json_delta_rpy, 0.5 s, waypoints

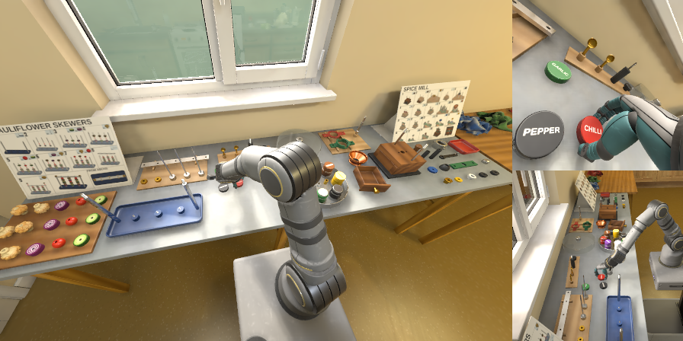R 496 126 14, 0 -1 -100, 87 -50 0, 44, tips 13 10 105, 18 67 105, 3 67 105. Base. Camera 16 143 636, 64 -13 -75, -20 -98 0

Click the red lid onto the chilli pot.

{"arm": {"position": {"x": -0.1, "y": 0.1, "z": 0.0}, "grip": 0.30, "thumb": {"thumb_x": 1.9, "thumb_y": 23.7, "thumb_z": -5.0}, "index": {"index_x": 0.1, "index_y": -15.9, "index_z": -2.9}, "middle": {"middle_x": 0.0, "middle_y": -8.9, "middle_z": -1.7}}}
